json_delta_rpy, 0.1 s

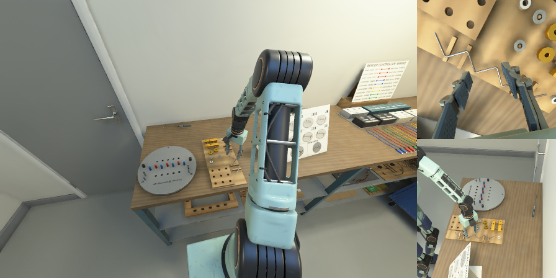R 508 -134 50, 0 0 -100, 72 70 0, 59. Base. Camera 1 119 694, 71 -15 -69, -20 -98 0

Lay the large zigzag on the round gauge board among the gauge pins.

{"arm": {"position": {"x": -1.0, "y": 0.3, "z": -3.9}}}
